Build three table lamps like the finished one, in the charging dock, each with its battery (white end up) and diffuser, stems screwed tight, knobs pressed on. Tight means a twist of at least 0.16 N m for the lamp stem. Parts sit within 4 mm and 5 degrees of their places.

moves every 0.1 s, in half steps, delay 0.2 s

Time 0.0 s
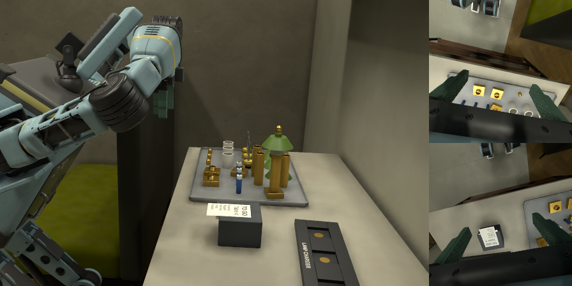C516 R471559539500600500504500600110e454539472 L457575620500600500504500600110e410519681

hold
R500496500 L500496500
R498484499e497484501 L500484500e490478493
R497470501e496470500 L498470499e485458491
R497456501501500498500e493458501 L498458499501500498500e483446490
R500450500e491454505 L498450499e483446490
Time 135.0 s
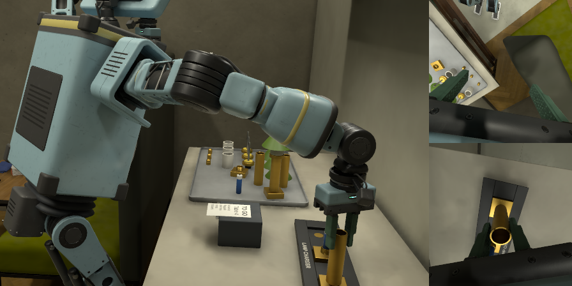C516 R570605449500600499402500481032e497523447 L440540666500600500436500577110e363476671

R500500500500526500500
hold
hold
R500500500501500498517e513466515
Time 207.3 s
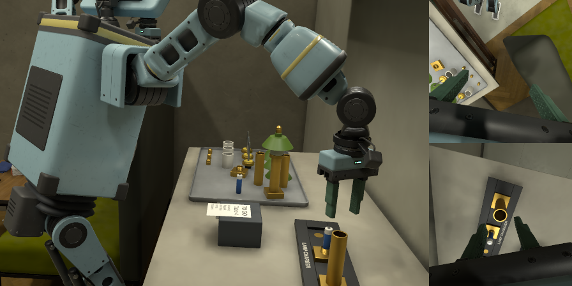C516 R570588449500600500408500461049e507492470 L440540666500600500436500577110e363476671

Re482520467
Re482522467
Re482524467
R500502500e483528470
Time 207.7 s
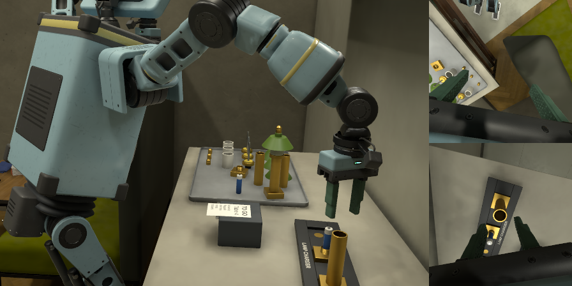C516 R570588449500600500408500461049e503496462 L440540666500600500436500577110e363475671

Re483530470
Re483530470
Re485532471
Re486534474
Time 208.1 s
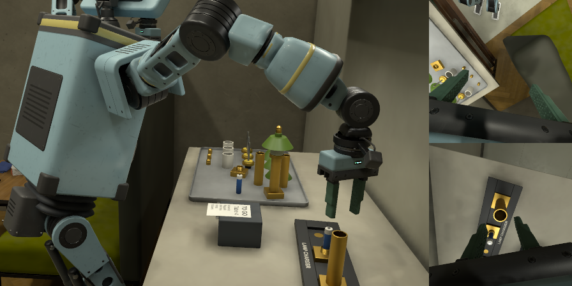C516 R570588449500600500408500461049e499502456 L440540666500600500436500577110e363476671

Re489534477
Re488534479
Re490536480
Re491538482
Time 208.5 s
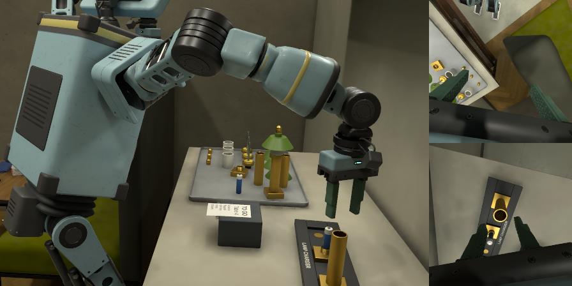C516 R570588449500600500408500461049e496509451 L440540666500600500436500577110e363475671

Re492536483
Re493536486
Re493536486
Re496538489
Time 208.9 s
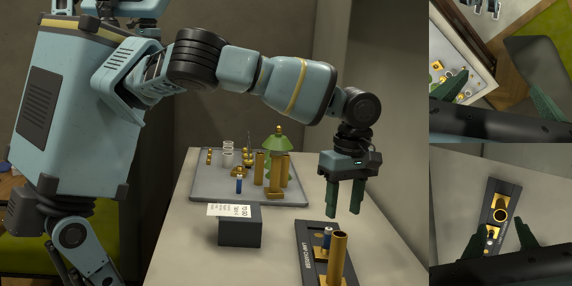C516 R570588449500600500408500461049e494517447 L440540666500600500436500577110e363475671

Re496536489
Re497538492
Re497534492
Re500536496
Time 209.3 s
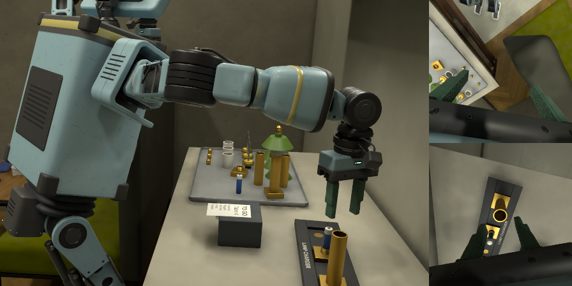C516 R570588449500600500408500461049e493525445 L440540666500600500436500577110e363476671

Re500534496
Re502536496
Re501532498
Re503532499
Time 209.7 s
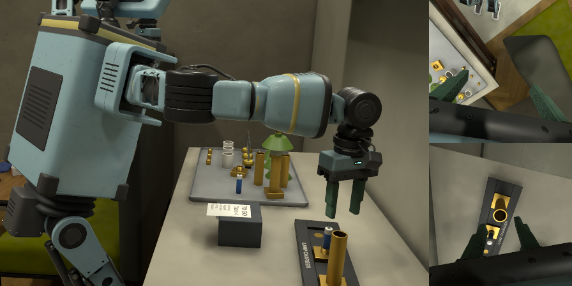C516 R570588449500600500408500461049e493533443 L440540666500600500436500577110e363475671

Re502532501
hold
hold
hold
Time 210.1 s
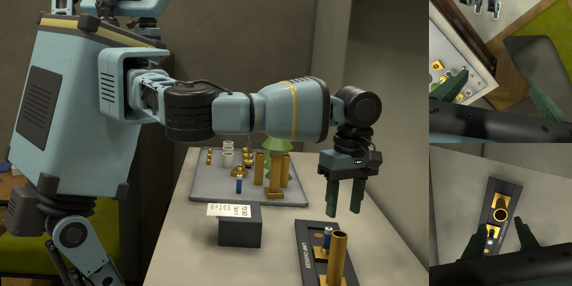C516 R570588449500600500408500461049e493538444 L440540666500600500436500577110e363476671

hold
hold
R498500510500494500500
R494498522500488500500
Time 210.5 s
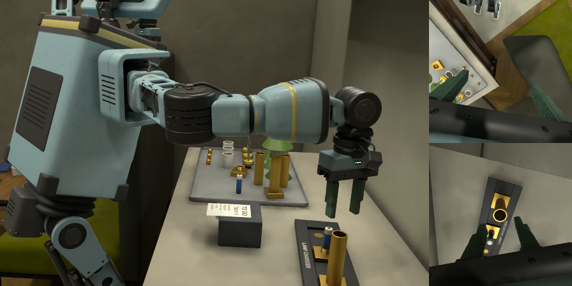C516 R570588449500600500408500461049e493538443 L440540666500600500436500577110e363476671

R490494531500482500500
R484494539500474500500
R481492551500468500500
R480490557502464501500e495506497
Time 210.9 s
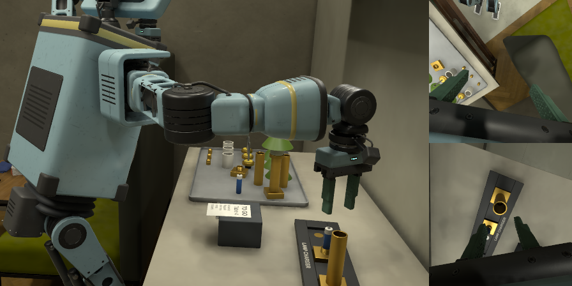C516 R567587456500600500414500449049e491538443 L440540666500600500436500577110e363476671

R478492561502462501500
R478492562500462500500
R478492562500462500500
R479488565502460501500
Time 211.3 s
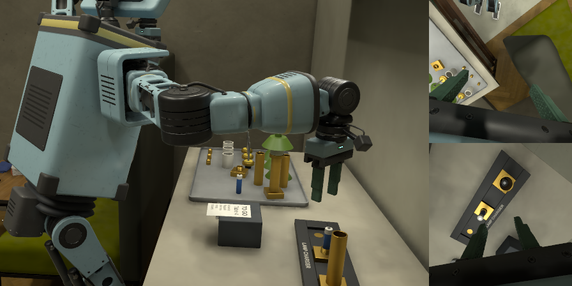C516 R563585468500600500431500428049e490538442 L440540666500600500436500577110e363476671

R480488566501462503500e514504504
R480488566499462502500
R481486564500462500500
R478492562500462500500
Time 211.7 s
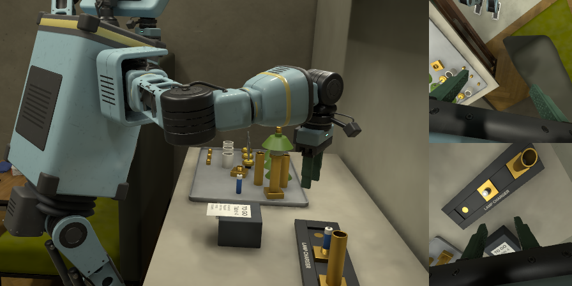C516 R558582482500600500455500411049e493538443 L440539666500600500436500577110e363474670

R479488565502462501500
R479490565502462501500
R478492561500462500500e523504513
R478494558500462500500
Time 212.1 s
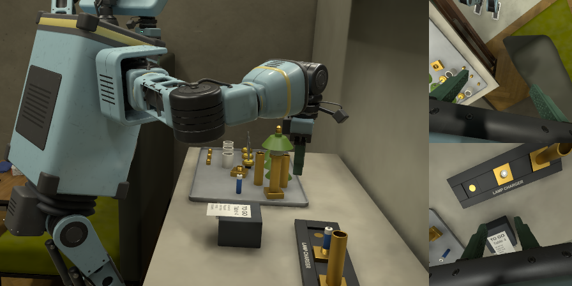C516 R554580496500600500482500402049e497537445 L440540666500600500436500577110e363475671

R478492558502462501500
R479488559502460501500
R477494555500462500500
R476494557500462500500
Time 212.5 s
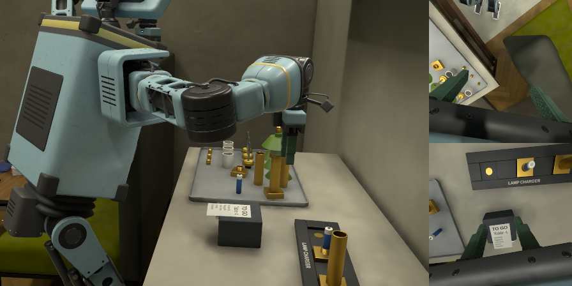C516 R549578509500600500512500401049e503537449 L440540666500600500436500577110e363476671

R474494556500462500500
R474494556500462500500
R474494556502462501500
R476494557502462501500
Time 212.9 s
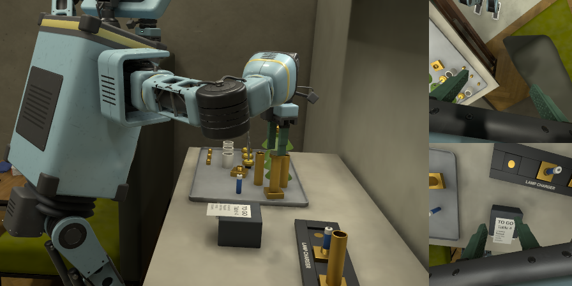C516 R543577521500600500539500408049e510537453 L440540666500600500436500577110e363476671

R478494558500462500500
R479494559500462500500
R481496560500462500500
R481496560500462500500e541488545
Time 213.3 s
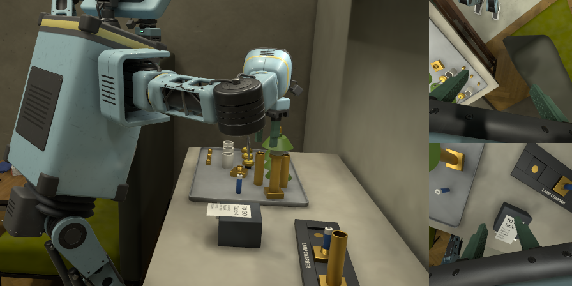C516 R538576534500600500564500423049e518536461 L440540666500600500436500577110e363476671

R482498562500460500500
R486500564502462501500
R486506564501462503500
R487498567500462500500e538490560
